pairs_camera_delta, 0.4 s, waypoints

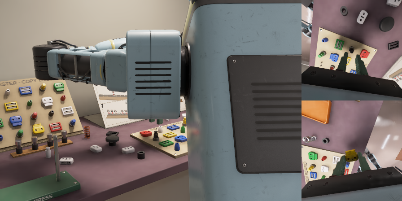R 326 31 1153, 1 97 24, 90 10 -42, 37. L 17 61 1056, 1 97 25, -71 -17 68, 24. Base. Camera 397, 0 -97 -24

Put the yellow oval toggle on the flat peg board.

R: position x=-62 y=+10 z=-41 rotation rx=-0.1 ry=-25.9 rz=-6.6 grip=-8 | L: position x=+0 y=+0 z=+0 rotation rx=-0.1 ry=+0.0 rz=+0.0 | base forward=+0 left=+0 turn_left=+0.0
